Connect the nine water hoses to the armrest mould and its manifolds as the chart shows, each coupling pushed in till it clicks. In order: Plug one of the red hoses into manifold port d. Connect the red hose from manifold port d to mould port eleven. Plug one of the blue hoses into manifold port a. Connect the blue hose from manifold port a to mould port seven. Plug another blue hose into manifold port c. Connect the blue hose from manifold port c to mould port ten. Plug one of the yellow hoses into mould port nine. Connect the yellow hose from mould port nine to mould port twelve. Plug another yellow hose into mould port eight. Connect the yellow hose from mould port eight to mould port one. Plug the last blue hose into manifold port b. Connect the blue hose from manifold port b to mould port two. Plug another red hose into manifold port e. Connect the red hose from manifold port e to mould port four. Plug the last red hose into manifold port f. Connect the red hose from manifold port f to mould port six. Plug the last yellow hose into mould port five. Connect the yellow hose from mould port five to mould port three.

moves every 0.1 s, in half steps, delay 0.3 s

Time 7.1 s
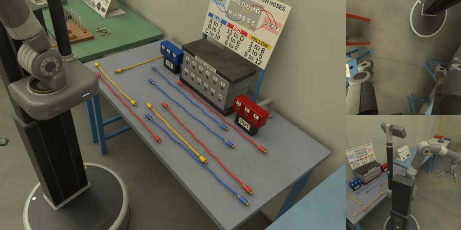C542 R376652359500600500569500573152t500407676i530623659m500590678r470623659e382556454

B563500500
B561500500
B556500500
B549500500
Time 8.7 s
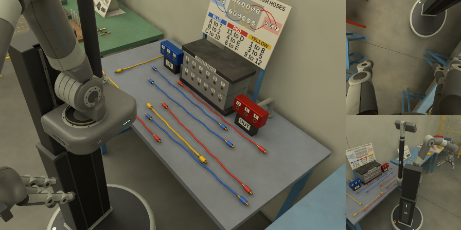C542 R430652323500600500559500581152t500407676i530623659m500590678r470623659e425556418

R503500500 B500500574
B500500577
B500500578
B500500579
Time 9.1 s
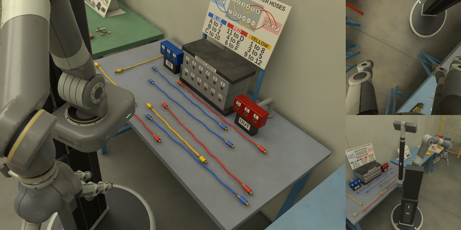C542 R457652327500600500541500591152t500407676i530623659m500590678r470623659e431556419

B500500577
B500500573
B500500569
B500500563
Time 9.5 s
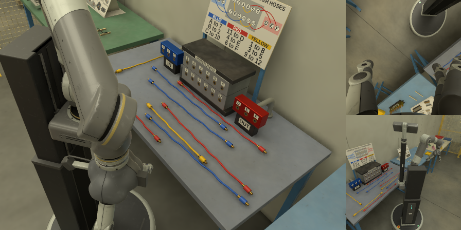C542 R485652339500600500518500598152t500407676i530623659m500590678r470623659e438556422

B500500556
B500500548
R498500499 B500500539
B500500529
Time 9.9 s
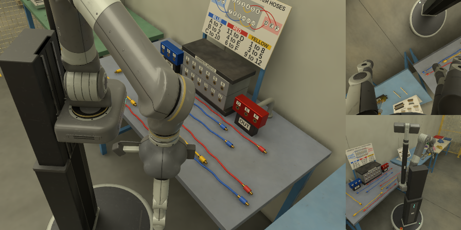C542 R505652354500600500499500600152t500407676i530623659m500590678r470623659e443556426

B500500519
hold
R498500498
hold
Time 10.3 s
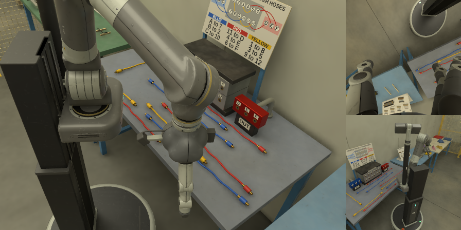C542 R513652362500600500489500599152t500407676i530623659m500590678r470623659e445556428

R500500500
hold
hold
hold
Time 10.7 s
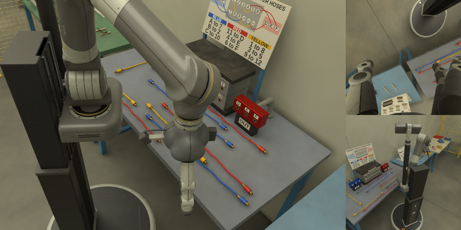C542 R513652362500600500489500599152t500407676i530623659m500590678r470623659e445556428

E507501
E529503
E561507
E593511
E614513
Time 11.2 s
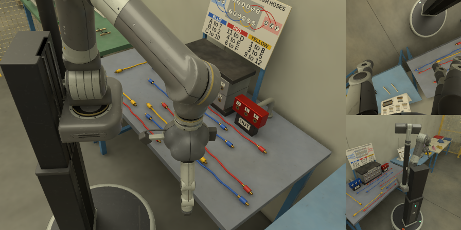C542 R513652362500600500489500599152t500407676i530623659m500590678r470623659e445556428

E619514
E605512
E574509
hold
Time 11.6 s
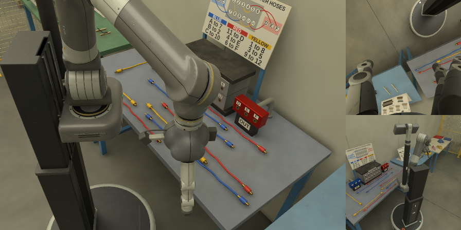C542 R513652362500600500489500599152t500407676i530623659m500590678r470623659e445556428

hold
hold
hold
hold
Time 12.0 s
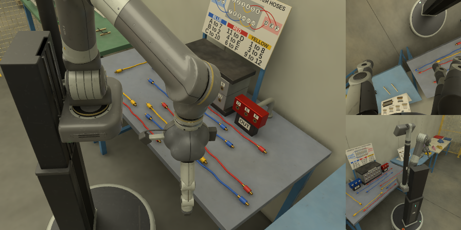C542 R513652362500600500489500599152t500407676i530623659m500590678r470623659e445556428

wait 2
R510508511t500508500m500492500
R521516523500502500500t500512500m500488500
R531526537500516500500t500511500m500489500
R537532546499528497500t500509499m500490499
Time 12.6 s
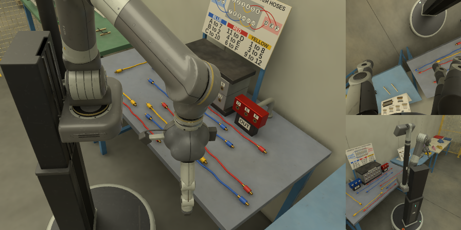C542 R514653363500600500489500599152t500409676i530623659m500588679r470623659e445556428

R540532548499534497500t500507499m500489499
R539530547499536497500t500507500m500489500
R537528543501536496500t500507500m500488500
R534528539501536496500t500507500m500488500
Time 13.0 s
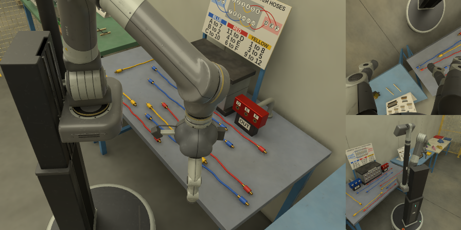C542 R522659372501600500508500600126t500423676i530623659m500572678r470623659e448556429

R533526538498538496500t500508500m500488500
R531526537498538496500t500508499m500488500
R531524537499536497500t500508499m500488500
R529524536499536497500t500509500m500488500
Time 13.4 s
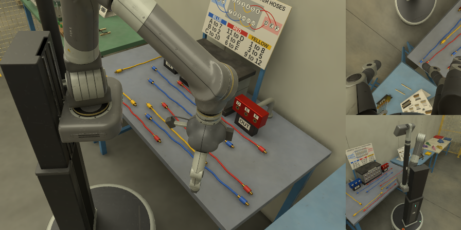C542 R530666381503600498536501593104t500430676i530623659m500558678r470623659e450557429

R529524536498536496500t500509500m500488500
R529522536498536496500t500510500m500488500
R529522533498536496500t500510500m500488500
R527522532498536496500t500510500m500489500
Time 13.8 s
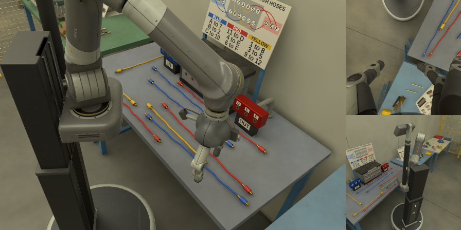C542 R536671389504600496561501579080t500440676i530623659m500543678r470623659e454557429

R527522532499536497500t500512500m500495500
R527520532499536497500t500512500m500496500
R526520529497536498500t500512500
R525520531497536498500t500512500
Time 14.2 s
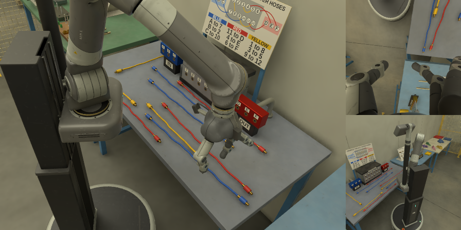C542 R543676396504600493581501559056t500451676i530623659m500531678r470623659e458558428

R525520531497536498500t500503499m500495499
R526520529497536498500t500511497i500499501m500481494r500499501e526510493
R526520529498536499500t500505500i500502498m500501500r500502498
R525520528498538499500t500509499i500500499m500492498r500500499
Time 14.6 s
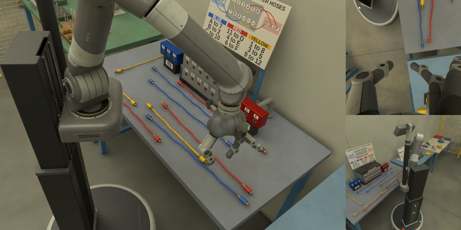C542 R548681402503599490594501534042t500463676i530623659m500528678r470623659e464560428

R525520531496538499500t500501501i500503497m500510503r500503497
R525520531496536499500i500504496m500507502r500504496
R526518529498536499500i500505496r500505496
R523518527498536499500i500505496r500505496
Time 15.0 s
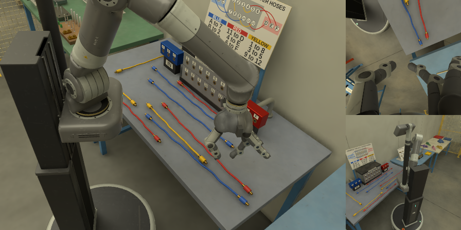C542 R554685409500599487600501506027t500471675i530620661m500521676r470620661e472563427

R525520528497536501500
R525520528497536501500i500501499r500501499
R525520528497536501500i500501499r500501499
R525520528497536501500
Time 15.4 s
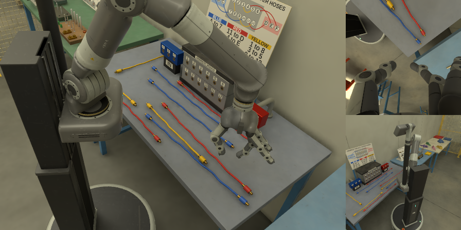C542 R559689415496599486597501477036t500469675i530624658m500528678r470624658e480567428

R525518528497536501500
R526518526497536501500
R525520528497536501500
R525520528497536501500
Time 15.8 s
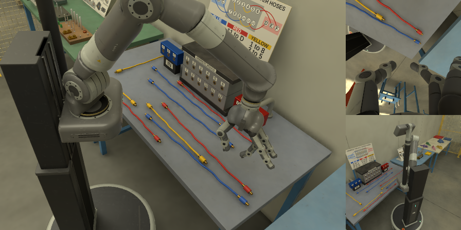C542 R565694421491599486587501451036t500469675i530623658m500528678r470623658e489571430

R525520528499536502500e536528504
R523520527499536502500e537528502
R524520525499536502500
R526518526499536502500
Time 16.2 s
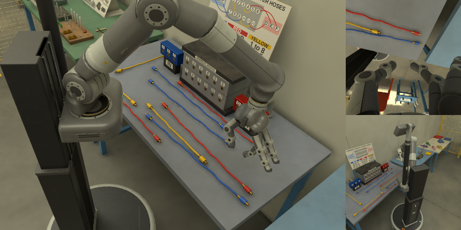C542 R570698427486598487570501428036t500469675i530623658m500528678r470623658e497577432

R525518528498536503500
R525520528498536503500
R526522526499536502500
R524520525499536502500
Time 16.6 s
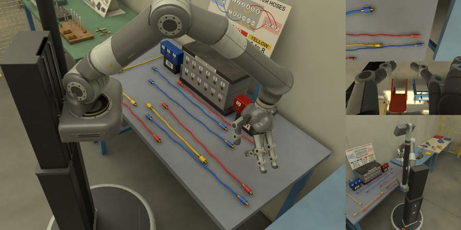C542 R576702433480598491547501412036t500469675i530623658m500528678r470623658e505583435

R525520528499536502500
R525520528499536502500
R525520528501536503500
R526520526502536501500
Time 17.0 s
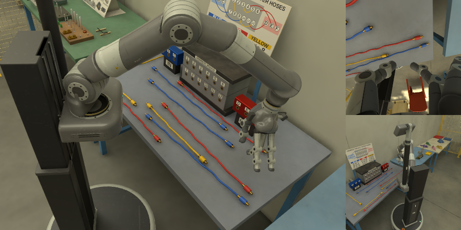C542 R581707439476597496520500402036t500469675i530623658m500528678r470623658e512591438

R526522526502536501500
R526522529501536503500
R526522529501538503500e521536501
R526522529502538501500
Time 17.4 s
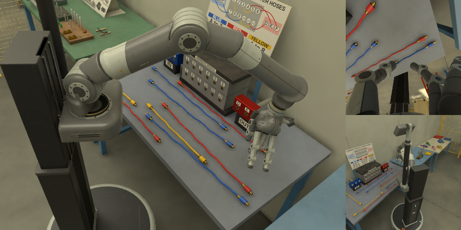C542 R587711446474597503492501400036t500469675i530623658m500528678r470623658e518598440

R526522529502536501500
R527522532502536501500
R529524533502536501500
R530524531502536501500
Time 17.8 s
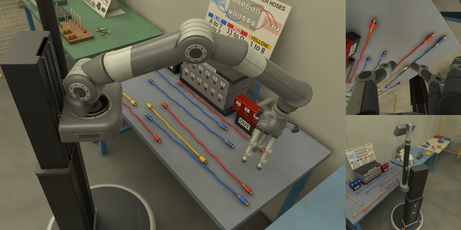C542 R593716452474596511464501407036t500469675i530623658m500528678r470623658e522606441

R529524533502536501500
R529526533502538501500
R530526534502538501500
R532526535503536499500
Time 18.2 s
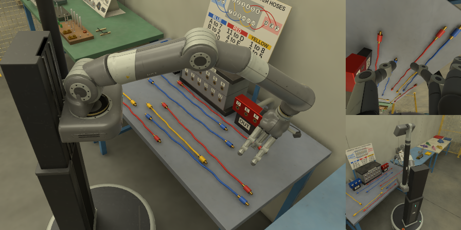C542 R599722460476595519439501420036t500469675i530623658m500528678r470623658e526614444

R533528541503536499500
R535530542503536499500
R535534542503536499500
R533540538503536499500
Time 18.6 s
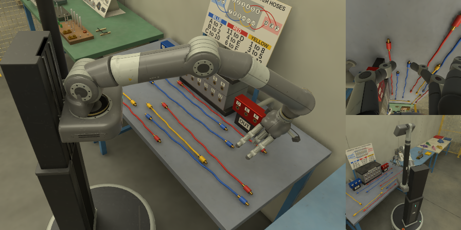C542 R606728468481595526419500441036t500469675i530623658m500528678r470623658e529622446

R525548528503526499500
R515550517503516499500
R507542507
R503526502
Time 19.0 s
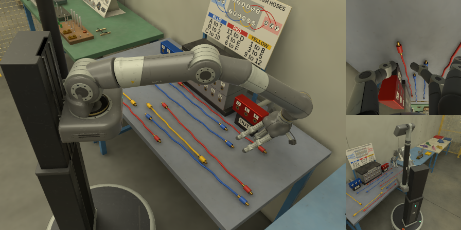C542 R613736476488594532407500463036t500469675i530623658m500529678r470623658e532631450

R500512500499500497500
hold
hold
R500500500
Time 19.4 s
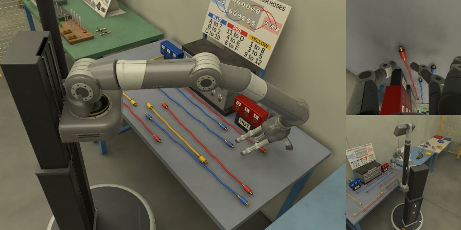C542 R614743477489594532406501466036t500469675i530623658m500529678r470623658e532636450

R500504500
R500508500
R500510500
R499512502
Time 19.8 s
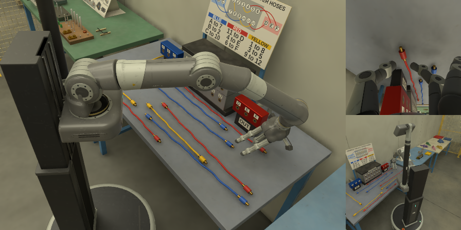C542 R614743477489594532406501466036t500469675i530623658m500529678r470623658e532636450

R499512502500502500500
R499512502
R500512500
R500512500
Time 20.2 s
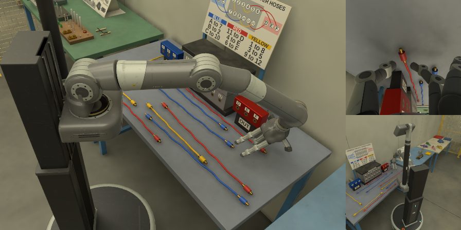C542 R614746478490594532406501466036t500469675i530623658m500529678r470623658e533637450

R500510500
R500508500
R500508500
R500510500
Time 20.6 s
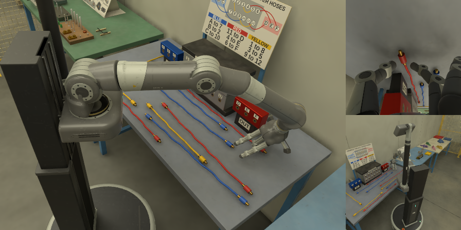C542 R614748478490594532406501466036t500469675i530623658m500528678r470623658e533639450

R500510500
R500508500
R500508500
R500508500
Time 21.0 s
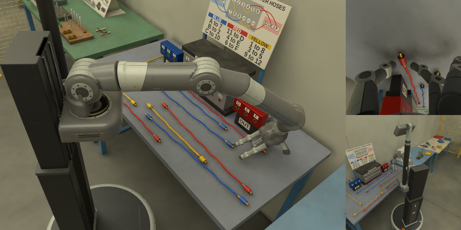C542 R614750478490594532406501466036t500469675i530623658m500529678r470623658e533641450

R500510500
R500508500
R500508500
R500500500
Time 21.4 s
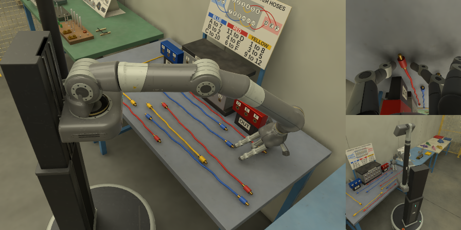C542 R614752478490594532406501466036t500469675i530623658m500528678r470623658e533643451

hold
Rm500501500
hold
hold
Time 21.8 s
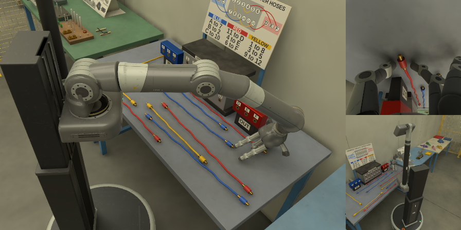C542 R614752478490594532406501466036t500469675i530623658m500529678r470623658e533643451

hold
Rt500504500m500496500
hold
Rm500496500
Rt500504500m500496500
Rt500504500m500496500
Rm500496500
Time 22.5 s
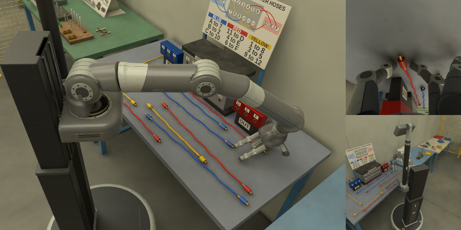C542 R614752478490594532406501467030t500473675i530623658m500525678r470623658e533643451

Rt500504500m500496500
Rt500504500m500496500
Rm500496500
Rt500499500m500499500
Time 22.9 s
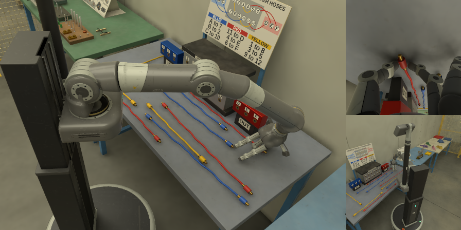C542 R614752478490594532406501466021t500476675i530623658m500521678r470623658e533643451

Rt500508497i500499500m500486495r500499500
Rt500517493i500496503m500473488r500496503
Rt500524489i500493506m500465481r500493506
Rt500524489i500493505m500467482r500493505
